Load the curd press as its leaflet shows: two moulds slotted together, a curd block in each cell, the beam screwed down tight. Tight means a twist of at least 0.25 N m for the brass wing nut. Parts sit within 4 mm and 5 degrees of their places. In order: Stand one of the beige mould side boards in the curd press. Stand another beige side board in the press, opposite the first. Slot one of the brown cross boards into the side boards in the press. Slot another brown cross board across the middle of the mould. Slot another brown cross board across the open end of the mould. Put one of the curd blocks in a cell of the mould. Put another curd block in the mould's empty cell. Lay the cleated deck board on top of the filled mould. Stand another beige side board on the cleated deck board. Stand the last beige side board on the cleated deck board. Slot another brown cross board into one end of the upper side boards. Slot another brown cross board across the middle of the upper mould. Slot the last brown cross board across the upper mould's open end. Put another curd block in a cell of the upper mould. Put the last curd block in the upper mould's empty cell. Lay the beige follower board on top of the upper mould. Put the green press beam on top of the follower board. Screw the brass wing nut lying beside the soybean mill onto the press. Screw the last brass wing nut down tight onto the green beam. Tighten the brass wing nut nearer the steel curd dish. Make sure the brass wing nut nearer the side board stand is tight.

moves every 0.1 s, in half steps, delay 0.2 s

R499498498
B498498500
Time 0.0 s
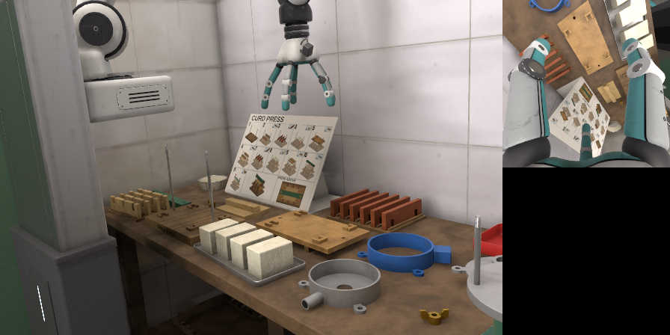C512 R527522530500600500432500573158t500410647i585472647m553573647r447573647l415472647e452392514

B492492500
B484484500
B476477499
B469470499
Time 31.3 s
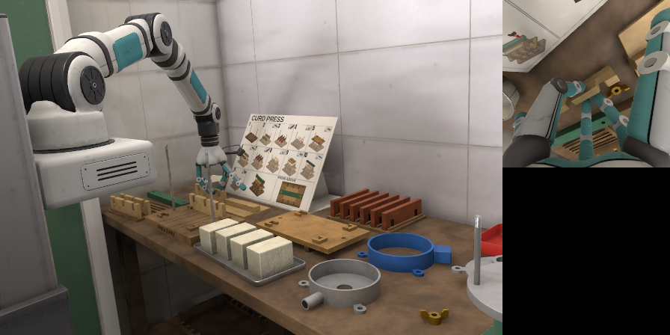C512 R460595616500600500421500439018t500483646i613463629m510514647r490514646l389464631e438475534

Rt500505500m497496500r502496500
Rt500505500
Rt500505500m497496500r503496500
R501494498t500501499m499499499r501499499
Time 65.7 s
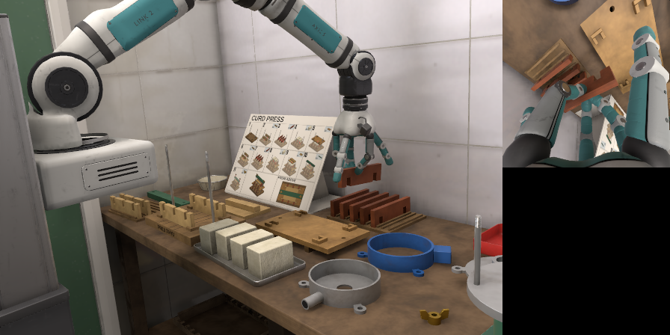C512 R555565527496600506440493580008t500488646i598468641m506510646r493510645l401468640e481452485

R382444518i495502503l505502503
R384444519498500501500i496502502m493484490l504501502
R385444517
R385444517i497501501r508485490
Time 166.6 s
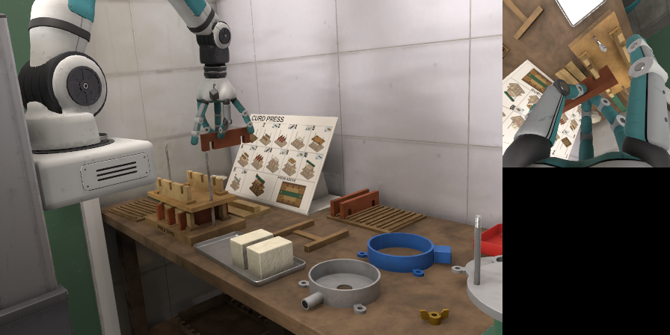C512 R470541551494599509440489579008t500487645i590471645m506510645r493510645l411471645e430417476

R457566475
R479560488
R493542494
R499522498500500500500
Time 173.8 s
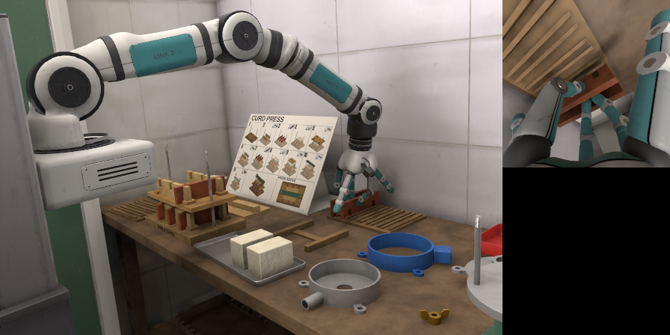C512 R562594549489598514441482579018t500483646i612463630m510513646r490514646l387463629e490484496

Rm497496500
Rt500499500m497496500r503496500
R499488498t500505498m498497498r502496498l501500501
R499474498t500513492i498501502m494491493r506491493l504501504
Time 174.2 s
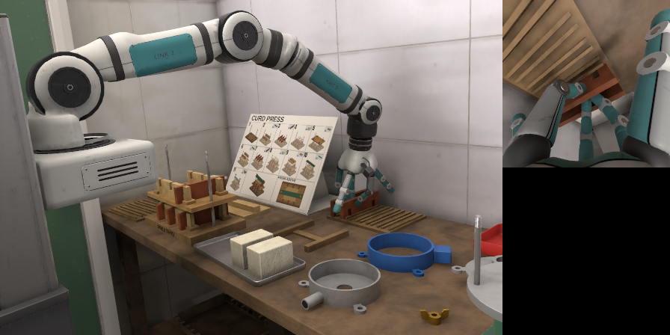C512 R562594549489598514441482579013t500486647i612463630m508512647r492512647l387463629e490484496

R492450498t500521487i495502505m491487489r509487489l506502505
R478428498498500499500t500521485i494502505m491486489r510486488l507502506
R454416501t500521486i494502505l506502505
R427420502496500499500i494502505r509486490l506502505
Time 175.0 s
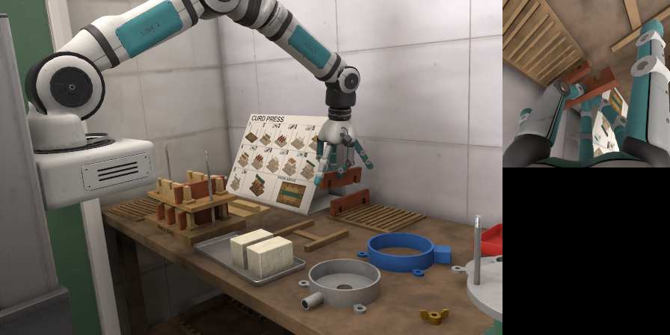C512 R547572550491599512440485579008t500487646i604466637m506510645r493509645l397466638e479457494

R393438503496500499500
R393438503496500499500
R394438501496500499500
R394436501496500501500
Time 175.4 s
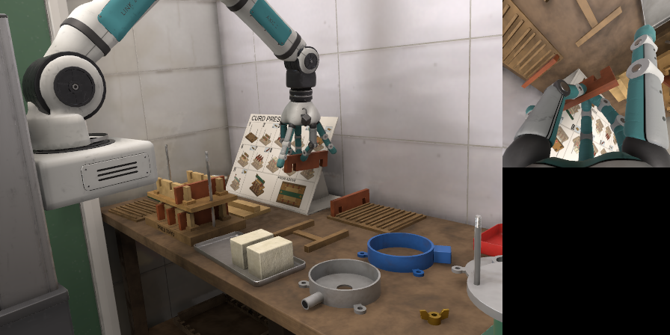C512 R524558550494599510440488579008t500487646i600467640m506510645r494509645l403468642e463437491

R391440502496500501500
R389446502496500499500
R387458503496500499500
R384476504
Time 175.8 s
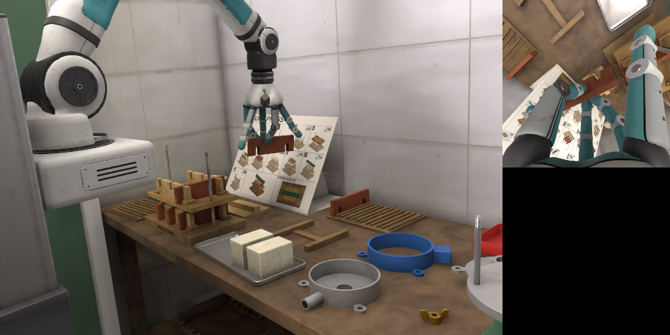C512 R503547551495600508440491579008t500487646i600467640m506510645r494509645l403468642e446425485

R381498508498500501500
R383520508r508485490
R386538507
R390548506
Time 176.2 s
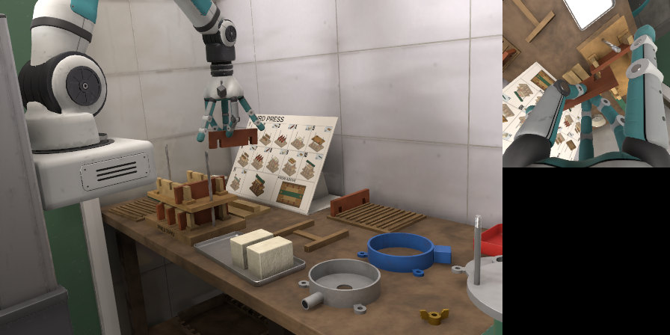C512 R475540552497600505440494580008t500487646i600467640m506510645r494510645l403468642e432418479

R402550507
R417546507
R441540504
R469534499t500521486m494485490r507485490
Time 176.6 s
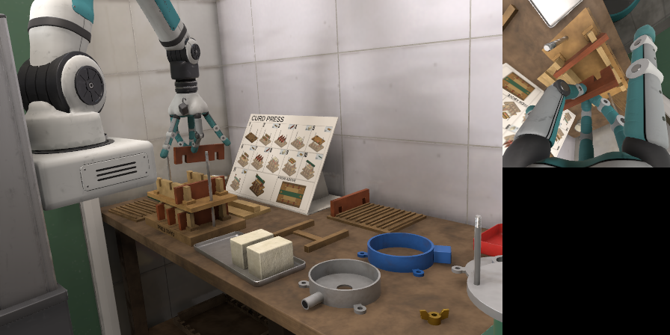C512 R451550554497600504440494580008t500487646i600467640m506510645r494509646l403468642e426418482

R490524499
hold
hold
hold
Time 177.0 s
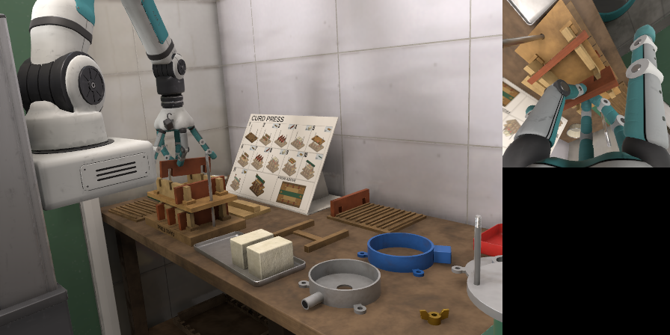C512 R443558555496600505440494580007t500487646i600467640m506509645r494509646l403468642e425420487

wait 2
R501498496
hold
R501498496
hold
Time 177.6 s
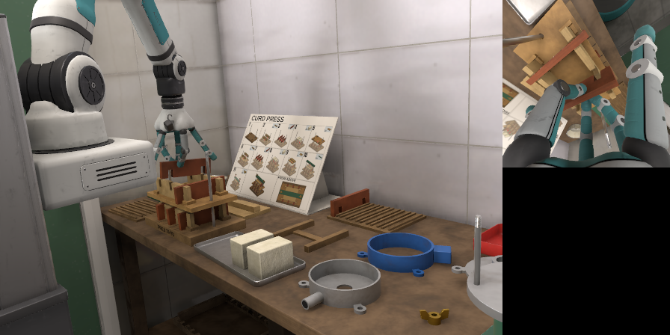C512 R443558555496600505440494580007t500487646i600467640m506509645r494509646l403468642e425420487

Rm495485491r506485490
R499498498501500498500
hold
R499498496503500497500
R501500496504500495500
R499500496504498495500
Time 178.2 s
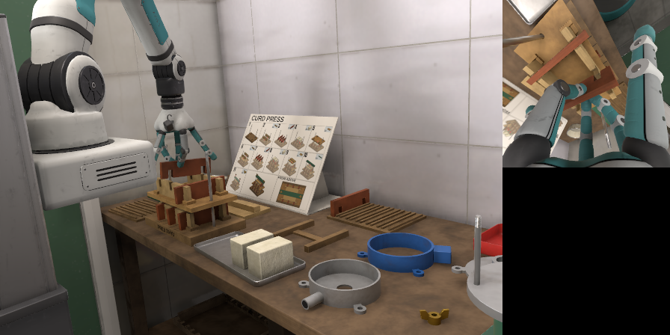C512 R443558555497600505440494580007t500487646i600467640m506509645r493509645l403468642e425420487

R499498496504498493500
R499498496504500493500
R499500496504500493500
hold
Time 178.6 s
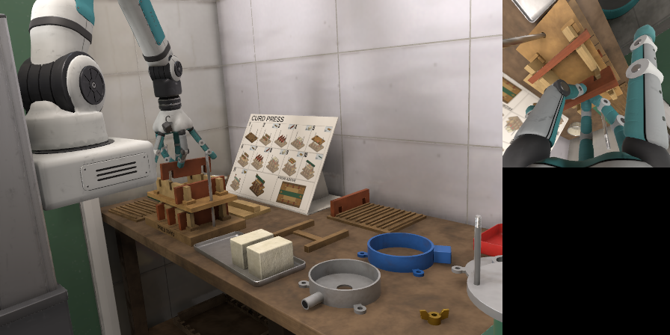C512 R443559555501600508439495579007t500487646i600467640m506509645r493509645l403468642e424419485

R501498498501500496500
R501500498501500496500
R499508496
R499518496
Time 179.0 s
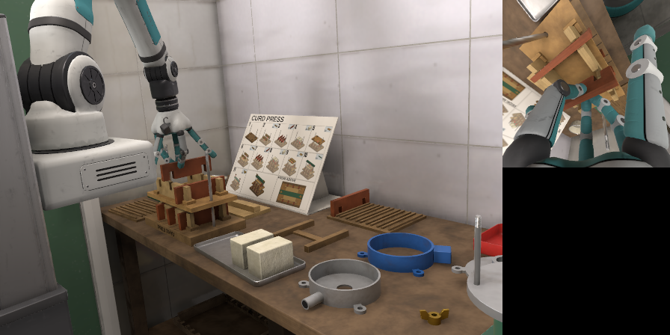C512 R443559555504599509439495579007t500487646i600467640m506509645r493509645l403468642e423419485

R501524498
R501526498
R501522496
R501518496m496485491r505484490
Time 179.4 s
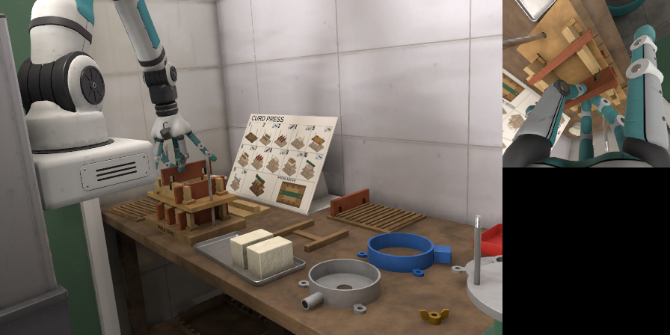C512 R443562555506599509439496579007t500487646i600467640m506509645r493509645l403468642e424420488

R499520496
R499524498
R501524498
R501520498
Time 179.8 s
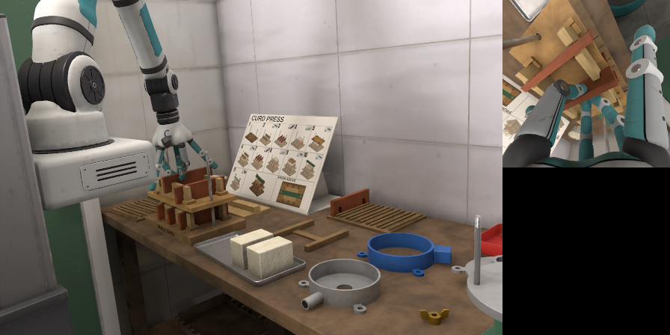C512 R443567555506599509439496579007t500487646i600467640m506509645r493509645l403468642e425422492

hold
R499504496
R499504496
Rm497486492
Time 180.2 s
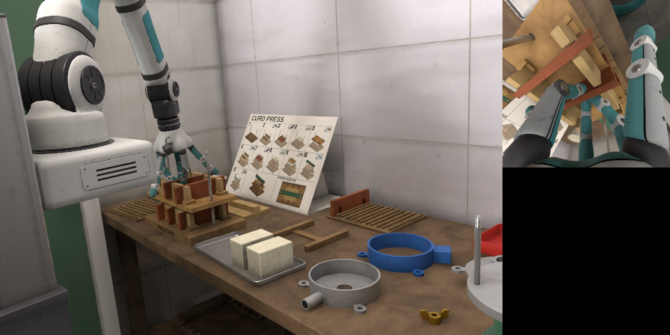C512 R443571555505599510439496579007t500487646i600467640m506509645r493509645l403468642e426424495

Rt500517489m497490494r504489493l498500499
Rt500506497m499496498r501496498l499500500
R499502496t500499500m501500500r499500500
R499500496m501501500
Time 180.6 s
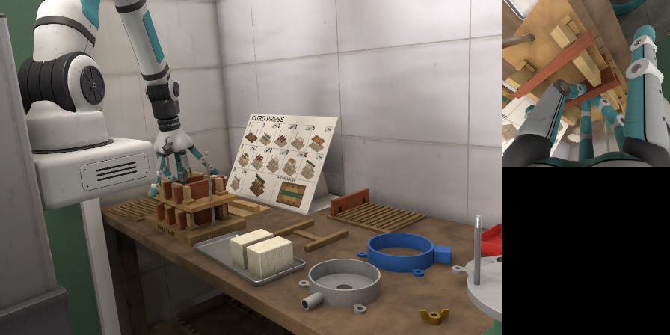C512 R443572555505599510439495579008t500487646i600467640m506509645r493509645l403468642e426424495

R499498496t500500499r500501500l501500500
R499494496t500500499m501501500r500501499l501500501
R501486496t500499499i501500499m502502500r499502499l499499499
R501472496m502502500
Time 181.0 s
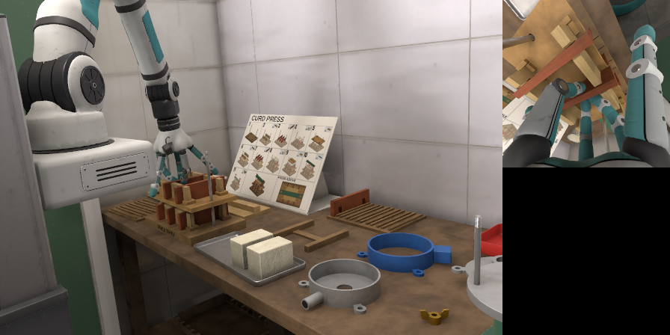C512 R443571555505599510439496579011t500484647i600467640m506510645r492510646l403468642e426424495

R503462497l499500500
R514454496i505498496r499501501l496499498
R533450495t500500501i511496492m501501501r499502501l490497493
R562450495498500501500t500499501m502501501l489497491
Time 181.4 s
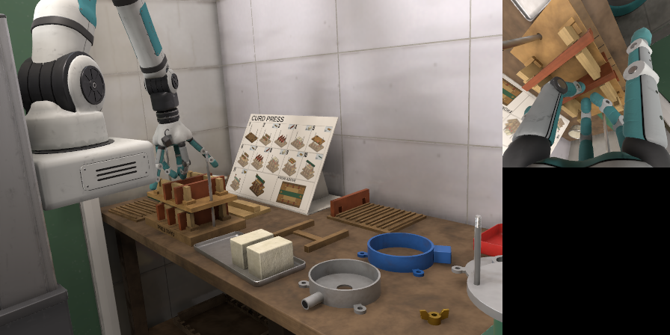C512 R443566555506599510439496579015t500483646i597468642m508512645r491512645l402468641e425422490

R588450492495500503500l492498493
R602448492495502503500i509497492m501501501l493498494
R609448491495502503500l493498494
R613456491495500503500i506498494l493498494
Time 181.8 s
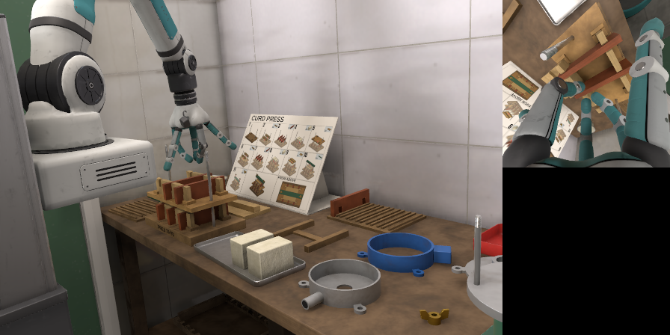C512 R456556554504600508439496579017t500483647i605465636m510513646r490514646l394466636e427419484

R617468492496500501500i504499496
R620486497496500501500i504499496
R621502499496500501500i502499498
R620518501
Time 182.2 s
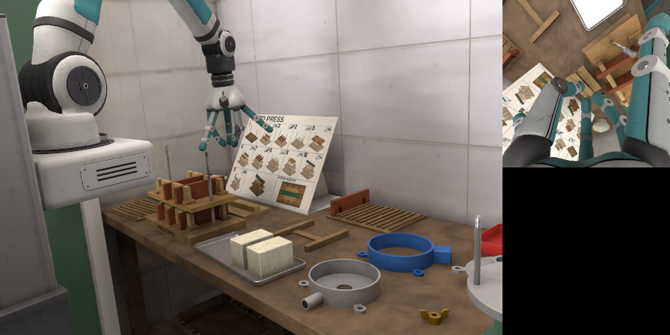C512 R484546552502600504439498579018t500482647i609464633m510514647r490514646l387464630e435420483

R616532502498500499500
R612542503i504499496
R611548505
R611552505499500498500
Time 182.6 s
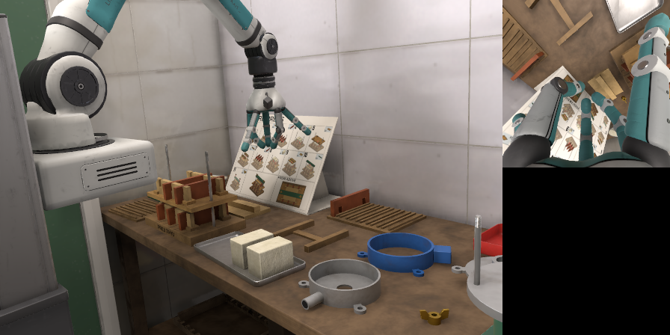C512 R510551553500600502439499579018t500482647i609464633m510514647r490514646l387464629e450429490

R609552506i503499498
R609552506
R607552505500502500500i504499497
R598558505
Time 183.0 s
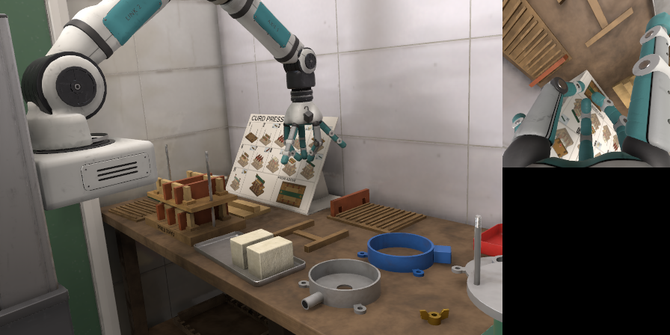C512 R534563555500600501439500579018t500482647i610464632m510514647r490514646l387464629e466444497

R584564505501500498500
R557570504
R530570502
R510554501501500498500
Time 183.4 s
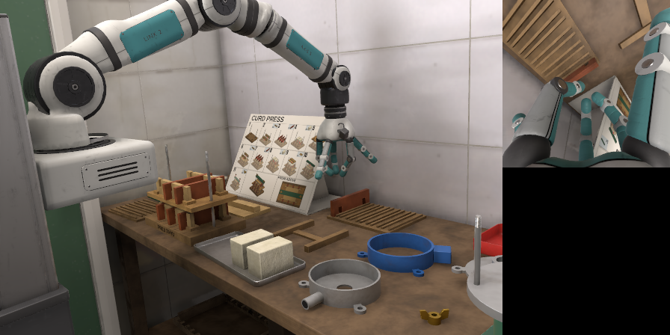C512 R554576556499600500439500580018t500482647i612463630m510514647r490514646l387464629e480465501

R502534501
R498514499
hold
hold
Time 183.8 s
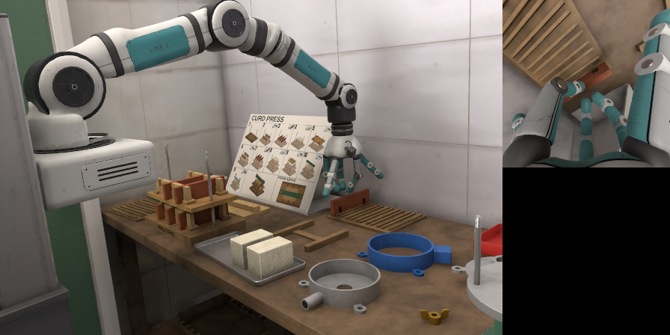C512 R557587556499600500439500579018t500482647i612464630m510514647r490514646l387464629e484476503

hold
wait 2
R498512499
R498524499
R499530498
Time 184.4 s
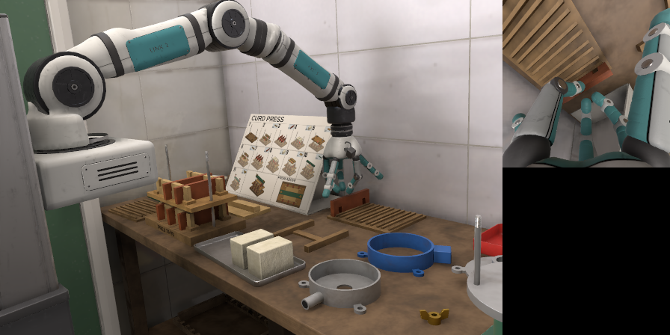C512 R557587556500600500439500579018t500482647i612464630m510514647r490514646l387464629e484476503

R501522498
R499514498
hold
hold
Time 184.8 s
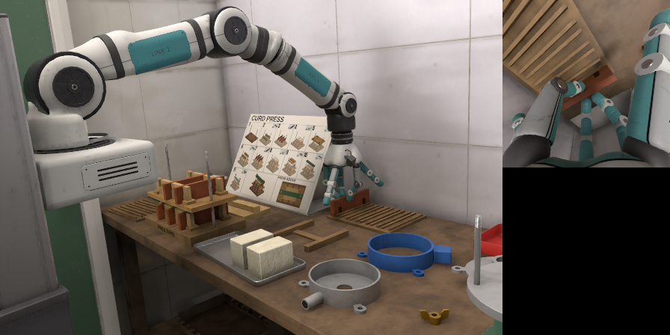C512 R557593556500600500439500579018t500482647i612464630m510514647r490514646l387464629e484480503

hold
Rt500504500m498497500r501498501
Rt500505500m497496500r502497501
Rt500505500m497495500r503496500
Rt500504500m497495500r504495500
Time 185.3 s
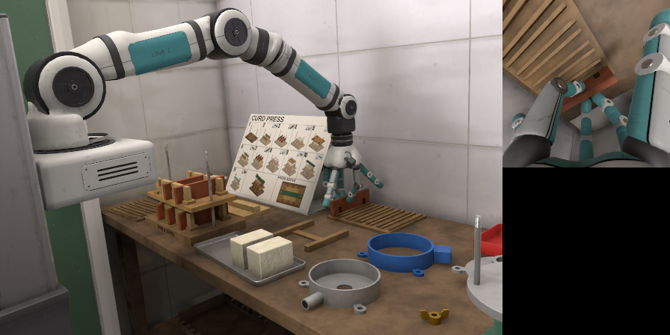C512 R557593556500600500439500579018t500483647i612464630m510514647r490514646l387464629e485481504

Rt500502499m499498499r501499499
Rt500510494i499500500m495493494r504494495l502500501
Rt500518489i497501503m491487490r508488491l504501504
Rt500522485i494502505m489483487r511484488l507502506
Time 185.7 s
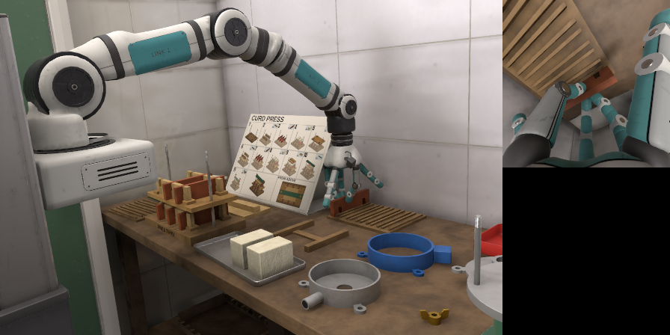C512 R557593556500600500439500580011t500486648i612464630m508511648r492511648l387464629e485481504

R499488498i494502505m490484488r510485489l507502506
R499472498i494502505r509485489l506502505
R494448498500504500500i494502505l506502504
R487422501500510500500r509484489
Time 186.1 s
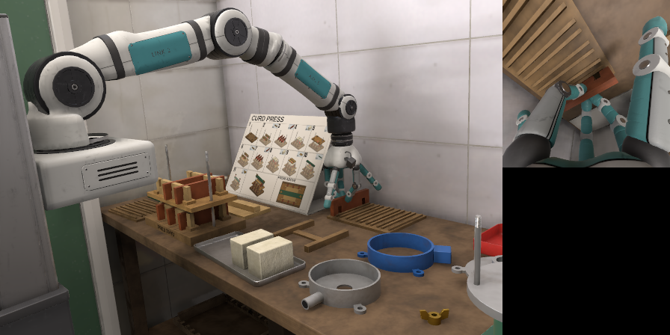C512 R557593556500600500439500580008t500488646i606466635m506510646r493510646l394466635e484480503

R470408502500524500500
R447406504500544500500m491483488l505502503
R423420507500562500500l507502504
R407440511500578500500
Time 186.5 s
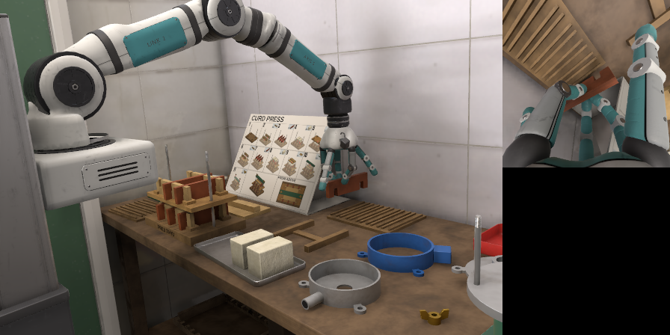C512 R555581557500600500444500583008t500488646i601467640m506510646r493510646l400468640e481468502

R397456512499586502500l505502503
R397464512499586502500
R397470510499586502500r508484489l503501501
R397472510499586502500
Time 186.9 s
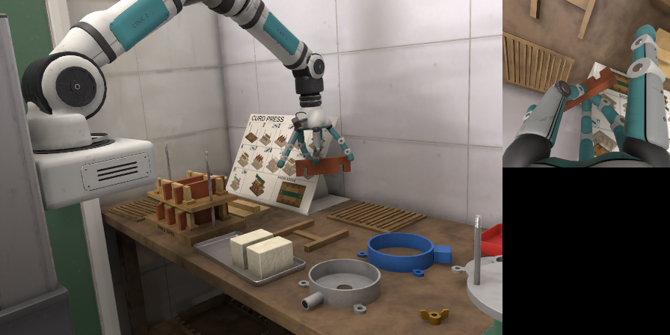C512 R534564559501600500500500600008t500488646i600467640m506510646r493510646l407470643e468449500

R399470511500586500500
R399470511502586501500m492483488l501500501
R398472508501586502500
R398474508499586502500
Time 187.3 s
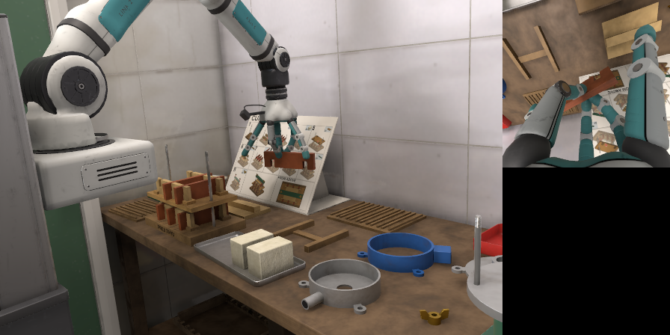C512 R512558562501600500560500580008t500488646i600467640m506510646r493510646l410471645e456438499

R399478513499586502500
R398482515501584502500
R396488514502582501500
R396496516500580500500
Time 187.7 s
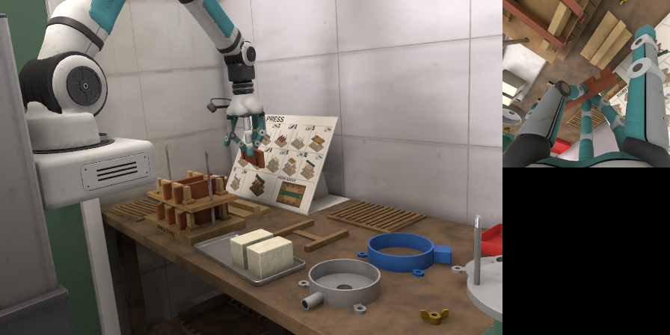C512 R490553565501600500596499527008t500488646i600467640m506510646r493510646l410471645e444430496

R395502518499580502500
R395506520501580502500r507484490l499500499
R395510520501578502500
R406510517500568500500
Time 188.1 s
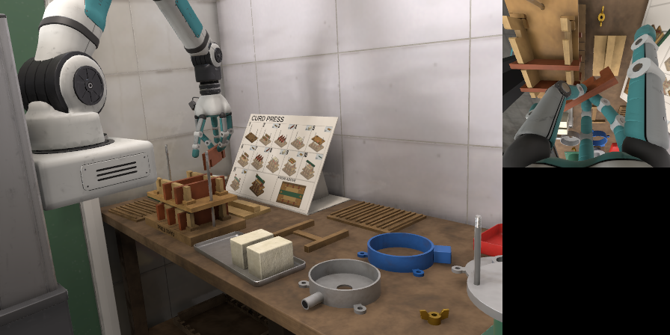C512 R467552569501600500594499467008t500488646i600467640m506510646r493510646l411471645e434426496

R423510514500556500500m493482489l501500500
R454516508501534502500
R481520501501516502500
R494514498
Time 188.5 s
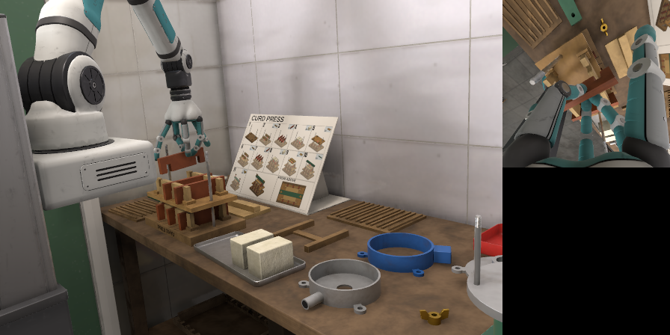C512 R446555574501600499566499425008t500488646i600467640m506510646r493510646l410471645e426426498

hold
hold
Rr506483490
hold
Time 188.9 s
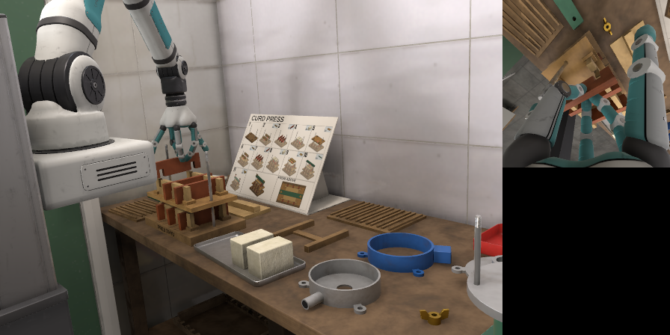C512 R444558574500600500561500420008t500488646i600467640m506510646r493510646l411471645e426427500

R501498498499500502500
R501500498499500504500
R501500498501500504500
R499502498
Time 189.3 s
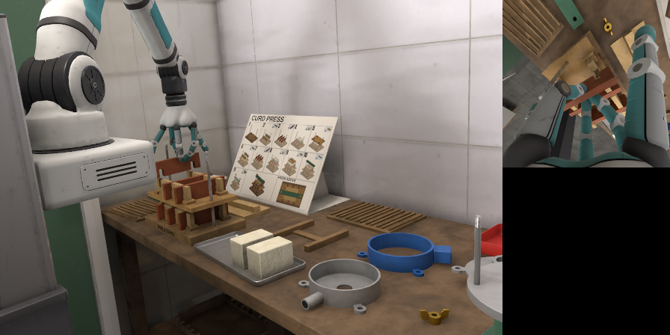C512 R444558574499600500561500420008t500488646i600467640m506510646r493510646l411471645e426427500

R499510498m494482489
R499518498
R501524498
R501526498
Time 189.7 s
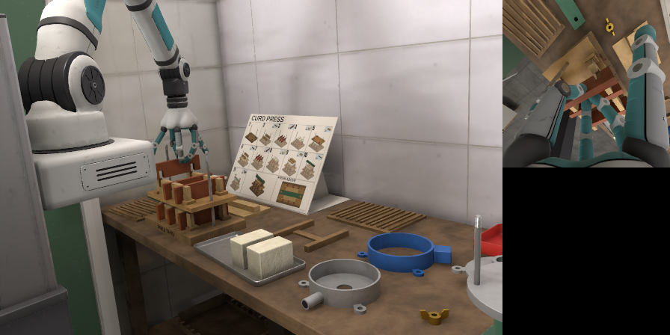C512 R443560574498600500561501420008t500488646i600467640m507509646r493510646l411471645e427428501

R501522496
R499518496
R499520496m495482489r505483490
R501524498
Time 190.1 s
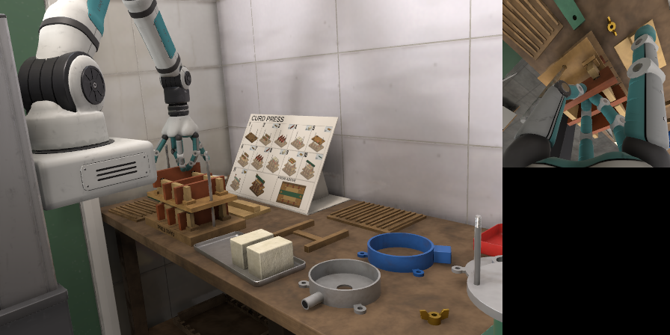C512 R444565574498600500561501420008t500488646i600467640m507509646r493509646l411471645e428430504

R501524498
R501518498
R499508496
hold
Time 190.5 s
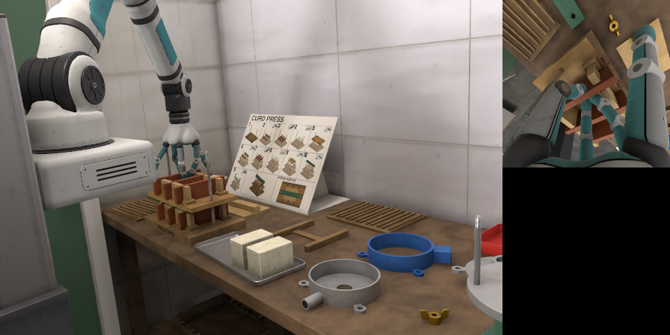C512 R444571574498600500561501420008t500487647i600467640m507509646r493509646l411471645e428433507

hold
Rm493484489r506485490
Rt500511494m498492495r502492496
R501500498t500499500m501500500r500499500
R501498498r499500500
R501496498m501500500r499501500
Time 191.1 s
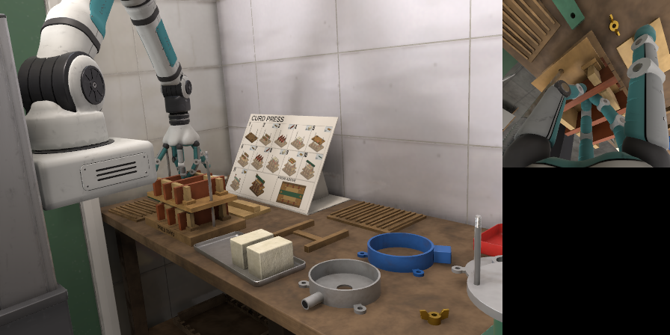C512 R444572574498600500561501420008t500487647i600467640m507509646r493509646l411471645e429433508

R499490498t500500499m501501500
R499482498t500499499r499501499
R499472496t500497499m502502499r498502499
R501466496m502502499r498502499
